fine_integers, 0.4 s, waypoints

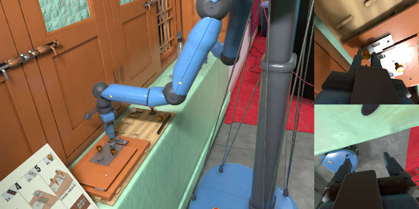R 379 -481 133, 0 0 -100, 0 -100 0, 94. L 535 331 74, 0 0 -100, -83 55 0, 29. Base. Camera -230 1166 791, 45 -76 -47, -88 -47 -9
37937,-48114,13314,31416,-42,11,9400,53468,33072,7381,14809,-27659,-3,2882,0,0,0

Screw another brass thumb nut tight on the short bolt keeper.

37911,-48115,13323,31418,-41,16,9400,53374,33057,7497,14819,-27648,-10,3846,3,-3,-4
